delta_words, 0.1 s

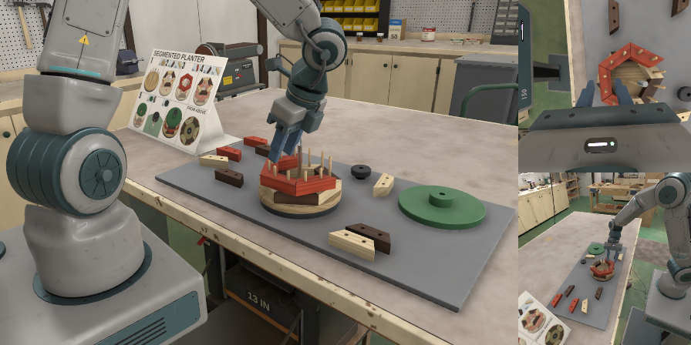R 35 282 722, -30 92 25, 65 0 76, 38. Base. Camera 426, -1 41 91, 100 4 0

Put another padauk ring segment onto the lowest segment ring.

R left 8 up 12 away 19 tipaway 0 B500500500
